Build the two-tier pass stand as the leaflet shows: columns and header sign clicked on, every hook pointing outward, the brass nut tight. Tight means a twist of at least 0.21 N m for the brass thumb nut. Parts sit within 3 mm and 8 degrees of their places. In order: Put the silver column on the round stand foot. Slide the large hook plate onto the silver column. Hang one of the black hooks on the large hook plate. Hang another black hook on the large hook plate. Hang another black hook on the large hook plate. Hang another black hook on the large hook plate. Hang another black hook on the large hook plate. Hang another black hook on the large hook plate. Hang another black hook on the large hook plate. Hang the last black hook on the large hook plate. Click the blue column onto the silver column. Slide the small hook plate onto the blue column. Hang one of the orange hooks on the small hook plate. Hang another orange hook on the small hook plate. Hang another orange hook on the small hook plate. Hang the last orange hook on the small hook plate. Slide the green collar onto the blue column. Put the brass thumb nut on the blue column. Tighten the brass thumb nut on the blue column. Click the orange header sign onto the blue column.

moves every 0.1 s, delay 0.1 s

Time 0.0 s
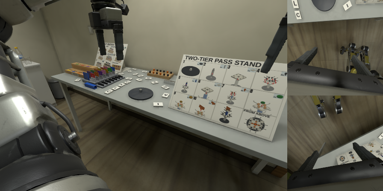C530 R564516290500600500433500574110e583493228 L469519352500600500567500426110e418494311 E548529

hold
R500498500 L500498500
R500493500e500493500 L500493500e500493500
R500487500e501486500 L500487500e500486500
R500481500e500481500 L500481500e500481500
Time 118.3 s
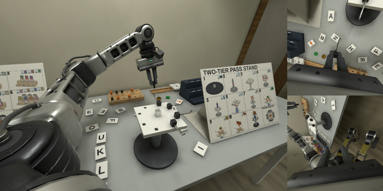C530 R564538252441571539559571461036e604514160 L511553374521598500406520473013e444532341 E548529

L516483447
L512485445498501501500
L506488444497502503500
L500491443498501504500e502486499
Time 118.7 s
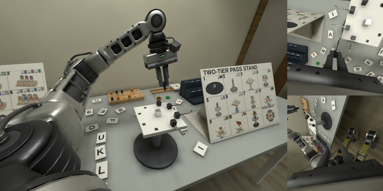C530 R564538252441571539559571461036e604514160 L519546351522598497406520474013e446530342 E548529

L494496443499500506500e499484498
L487499443500500507500e501485498
L481503446500499509500e500486498
L477507450501498510500
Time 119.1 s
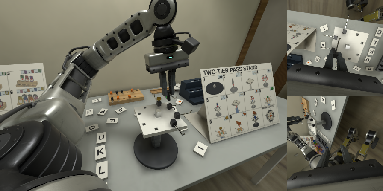C530 R563538252441571539559571461036e604514160 L517544327514599496404512474013e447524341 E548529

L478513460502498509500
L482516472502499507500
L489516485
L496513494
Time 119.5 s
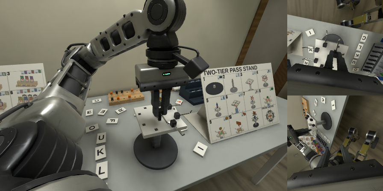C530 R563538252441571539559571461036e604514160 L508549309501600500404501472013e448521341 E548529

L499507498
hold
hold
hold
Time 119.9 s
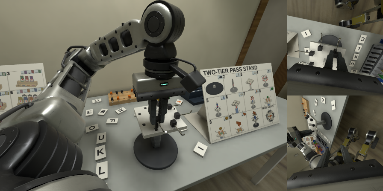C530 R564538252441571539559571461036e604514160 L506552307501600500404500472013e447523341 E548529

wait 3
L500501501500499501500
L500502501
L501504501
L500506500
L500507500
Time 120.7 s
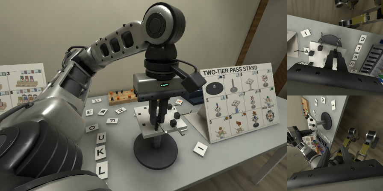C530 R564538252441571539559571461036e604514160 L507553308500600500404500471013e448523341 E548529

L500506500
L500504500
hold
hold
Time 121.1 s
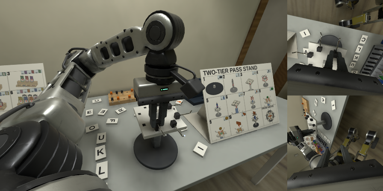C530 R564538252441571539559571461036e604514160 L507555308500600500404500471013e447524341 E548529

hold
L500505500
L500509500
L500508500
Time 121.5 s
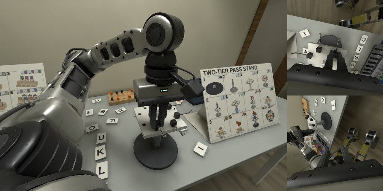C530 R564538252441571539559571461036e604514160 L507556308500600500404500471013e447525341 E548529

L500505500
hold
hold
hold
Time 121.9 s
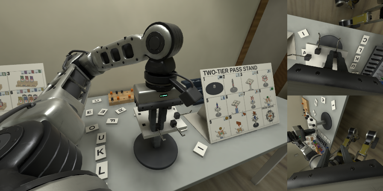C530 R564538252441571539559571461036e604514160 L507559308500600500404500471013e446526341 E548529

L500500500500500500514
L500500500500500500513
hold
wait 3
L500495500
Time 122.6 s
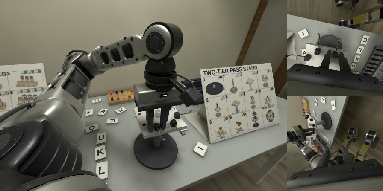C530 R564538252441571539559571461036e604514160 L507559308500600500404500471026e446526341 E548529

L501488501500499500500
L507481507499494498500
L514478515498487495500
L522480527497477492500e498494498
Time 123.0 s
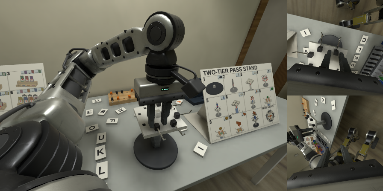C530 R564538252441571539559571461036e604514160 L508554309501600499405501468026e447524341 E548529

L528485537496468490500
L529489546495464489500
L526492551495463489500
L521495555496462490500
